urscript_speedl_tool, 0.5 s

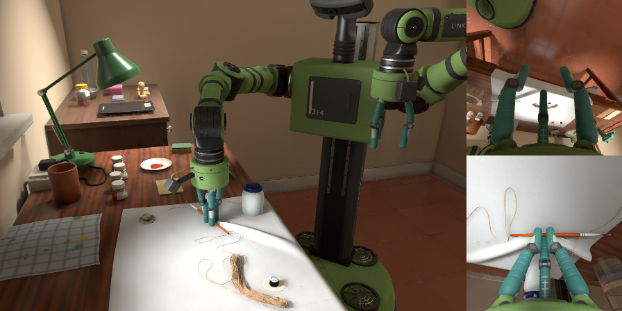R -51 440 719, 0 100 0, -93 0 36, 10. L 324 256 736, 0 100 0, 89 0 -45, 58. Camera 1202, 0 37 93, 100 0 0

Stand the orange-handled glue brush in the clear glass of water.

speedl(in_tool([-0.004, 0.001, -0.054, 0.00, 0.00, 0.00]), a=5) # right
rq_move(241) # right
speedl(in_tool([0.000, 0.000, 0.000, 0.00, 0.00, 0.00]), a=5) # left
rq_move(110) # left
